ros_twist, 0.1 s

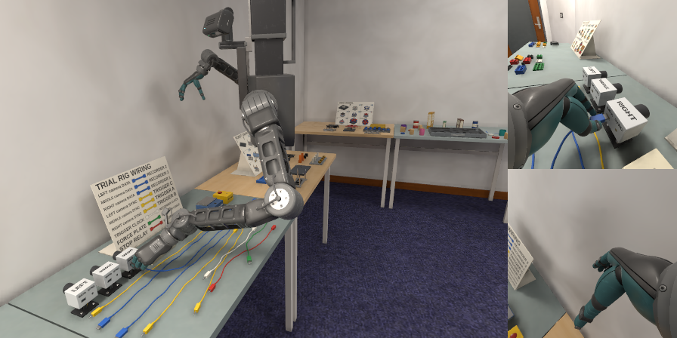R 399 -353 552, 0 0 -100, 100 0 0, 96, tips 15 -12 123, 21 106 124, 4 106 125, -13 107 122. L 468 407 63, 57 -26 -78, -45 -89 -4, 6, tips 18 -31 124, 16 -59 126, 7 -45 63, -10 -43 56. Base. Camera 24 1303 681, 4 -95 -30, -100 -3 -4

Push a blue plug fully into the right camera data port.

right_twist: {linear: {x: 0.000, y: 0.000, z: 0.000}, angular: {x: 0.00, y: 0.00, z: 0.00}}
right_gripper: {position: 0.096}
right_thumb: {thumb_x: 0.000, thumb_y: 0.000, thumb_z: 0.000}
right_index: {index_x: 0.000, index_y: 0.000, index_z: 0.000}
right_middle: {middle_x: 0.000, middle_y: 0.000, middle_z: 0.000}
right_ring: {ring_x: 0.000, ring_y: 0.000, ring_z: 0.000}
left_twist: {linear: {x: 0.018, y: -0.006, z: -0.002}, angular: {x: 0.00, y: 0.00, z: 0.00}}
left_gripper: {position: 0.000}
left_thumb: {thumb_x: 0.000, thumb_y: 0.000, thumb_z: 0.000}
left_index: {index_x: 0.000, index_y: 0.000, index_z: 0.000}
left_middle: {middle_x: 0.000, middle_y: 0.000, middle_z: 0.000}
left_ring: {ring_x: 0.000, ring_y: 0.000, ring_z: 0.000}
cmd_vel: {linear: {x: 0.000, y: 0.000}, angular: {z: 0.00}}
